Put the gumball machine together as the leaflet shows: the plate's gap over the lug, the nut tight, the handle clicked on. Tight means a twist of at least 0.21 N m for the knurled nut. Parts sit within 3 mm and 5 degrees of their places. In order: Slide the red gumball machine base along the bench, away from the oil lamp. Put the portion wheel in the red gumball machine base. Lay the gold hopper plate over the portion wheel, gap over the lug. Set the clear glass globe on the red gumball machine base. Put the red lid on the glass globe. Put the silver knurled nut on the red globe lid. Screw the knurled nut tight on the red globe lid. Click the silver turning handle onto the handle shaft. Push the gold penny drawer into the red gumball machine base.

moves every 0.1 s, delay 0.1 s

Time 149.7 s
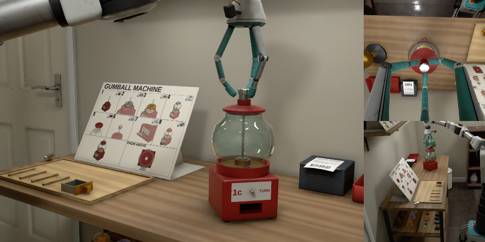C509 R535519484499600500447499585037t500474699i523510699m480514698e474471422

R498499499500424500500t500501500
R499499499500424499500t500502500i498499500m501499500
R498498500500424499500t500508500i493497500m506496500
R498498500500428500500t500507500i494497500
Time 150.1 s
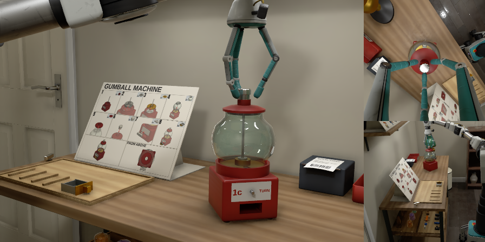C509 R534519483499600500400499507039t500474699i522513699m477513699e474471422

R498498500500448500500t500508498i489494497m511493497
R498498500500471500500t500501500i499500500m501500500
Rt500502500i498498500m502499500
Rt500514496i482488494m519491494
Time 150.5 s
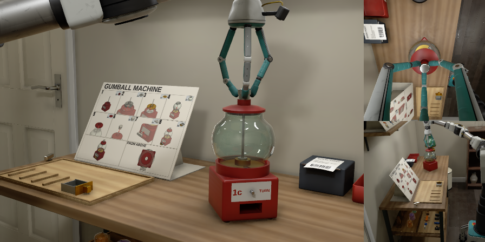C509 R535519483499600499411499455026t500481699i516511699m483509699e474472423

R498498499t500528489i466479484m535481484
Rt500534485i459475477m542477477
R498498499500512500500t500530487i461476479m539478479
R497495499500533500500t500528489i464478480m537480480
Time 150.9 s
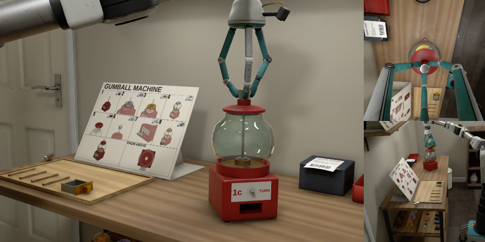C509 R535520483500600499412499452019t500485697i513509699m485508699e474472422

R497494499500554499500t500525490i466479482m535480482e499497504
R497494499500566499500i465482482m533479482e498496502
R497494499500559499500t500524490i463486482m530476483
R497494498501540500500t500523491i461492483m524473484
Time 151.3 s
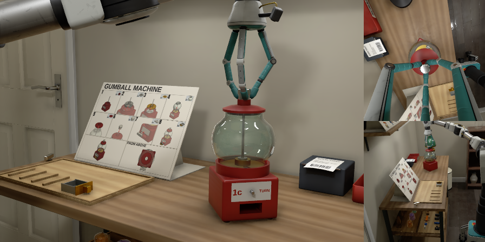C509 R535520483499600499400499496018t500486697i517502698m491512698e474471422

Rt500522492i462497485m520470486
Rt500520493i463501487m517467487
R497493501500502499500i472493489m522478488
R497493503t500513496i481495492m519481490
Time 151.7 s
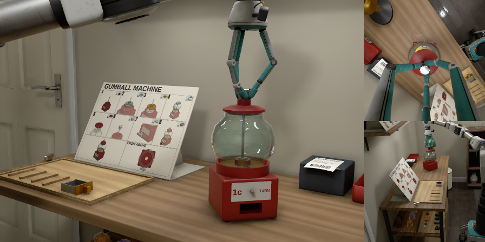C509 R535521482499600500405499530010t500490696i510498696m492513698e474471421

Rt500511497i485498495m514482493
Rt500507499i490505498m506483496
Rt500499501i500513503m497487500
Rt500496502i505516505m491491502
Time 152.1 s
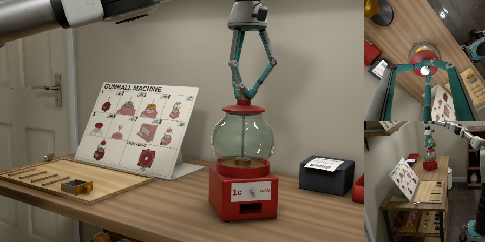C509 R535521482500600498405500530011t500491697i506491694m497516697e474471422

Rt500498502m494491501
Rt500499501m496493500
Ri498501500m499495500
Ri498498499m504500499
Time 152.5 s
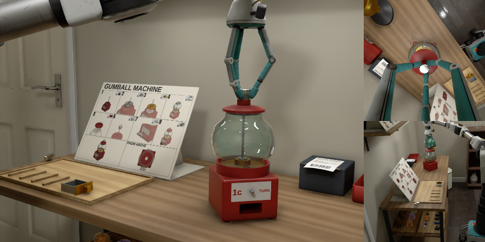C509 R534520483500600499405500530019t500485700i515505700m488512700e474471422

Rt500501499i498497499m504502499
Rt500500499i499498499m503502499
Rt500499499i499499499m502501499
Rt500499500i500499499m500501499
Rt500496500i503502499m496502499
Rt500489500i508507499m488502499
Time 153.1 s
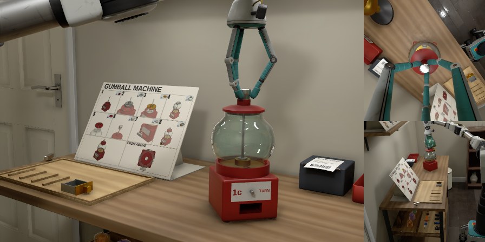C509 R534520483500600500405500530026t500481700i519506700m487516700e474471422

Rt500486499i509510498m486501499
Rt500492500i506508500m491499500
Rt500499500i502503500m497498500
Ri499500500
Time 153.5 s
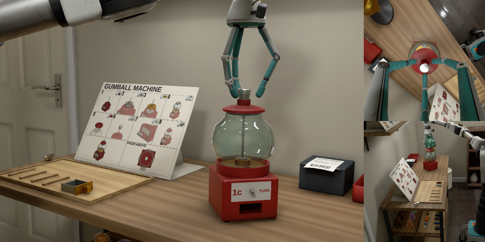C509 R534519483500600500405500530046t500471700i526515699m475515699e474471422

Ri499499500
hold
R498498500500499500500
R498498500500494500500
R498498500500489500500
R498498500500490500500
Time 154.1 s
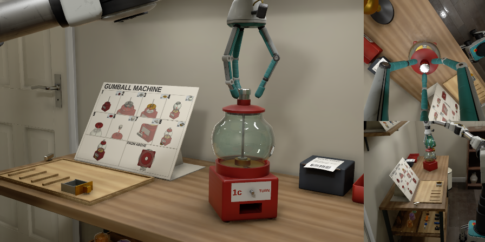C509 R534519483499600500404500527046t500471700i526514699m475515699e474471422

hold
hold
Rt500503500i498499500m502498500
Rt500508500i493496500m507496500
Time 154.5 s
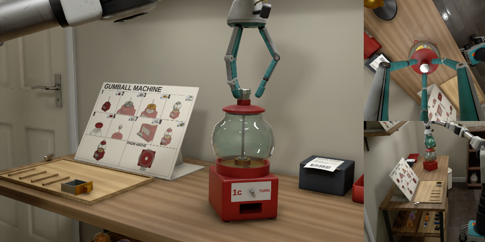C509 R534519483499600500402499520045t500471700i526514699m475515699e474471423

Rt500512500i490495500m510494500
Rt500510500i490495500m509495500
Rt500508498i490495497m510494497
Rt500518493i477487490m523486490
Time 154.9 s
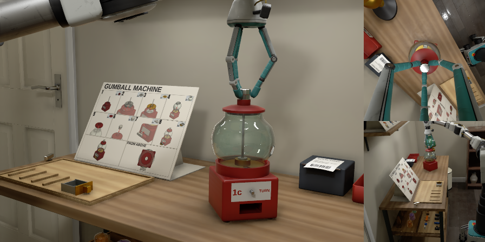C509 R534519483499600500402499520025t500482700i517510700m483510700e474471423

Rt500527488i467481483m534480483
Rt500525490i469482485m532482485
Rt500525490i467480484m534481483
Ri468480484
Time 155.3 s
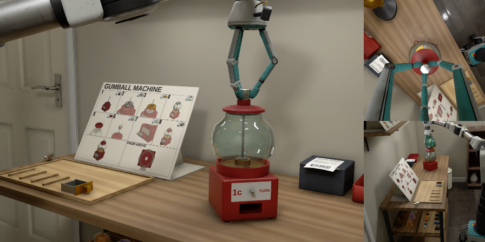C509 R535520483499600499402499520018t500486697i514509698m487508698e474471422

hold
hold
R496494500500519500500
R496494500500535500500
R496494500500535500500
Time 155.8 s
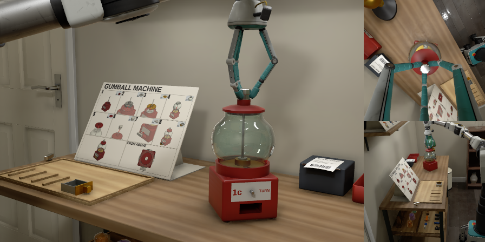C509 R535520483499600500404499528018t500486697i515508698m487509698e474471422

R496494500500522500500i466483483m529479484
Ri464487484m526477485
R496493499500503499500
Rt500522492i463490484m523476485
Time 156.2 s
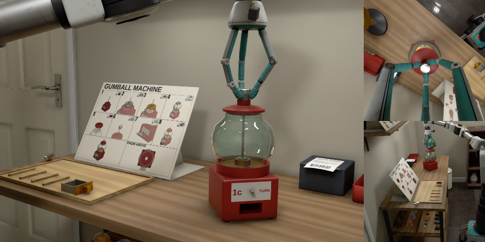C509 R535520484499600500414499551018t500486697i517504698m490511698e474471422

Ri463491484m523475485
hold
R496493499500506500500t500521492i463493485m522474486
R496493499500516500500
